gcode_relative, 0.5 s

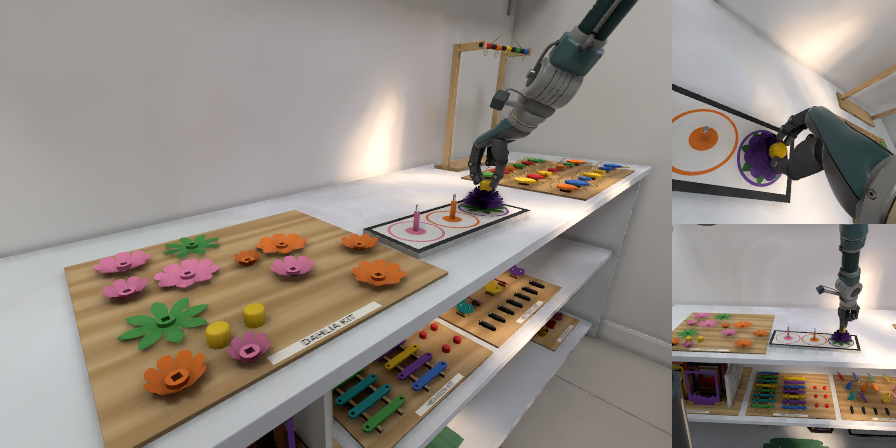R 262 -651 80, 0 0 -100, 85 -53 -1, 24, tips 15 27 125, 24 66 125, 6 66 125, -10 40 66, -22 39 59. Base. Camera 100 158 261, 54 -77 -35, -82 -57 -2

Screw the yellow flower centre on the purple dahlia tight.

G91 G1 X0.4 Y0.7 Z1.3 A0.1 B-0.1 C-10.2 S20.3
M100 (thumb) -0.2 -4.6 0.1
M100 (index) 0.1 -7.1 0.1
M100 (middle) 0.0 -0.2 0.5
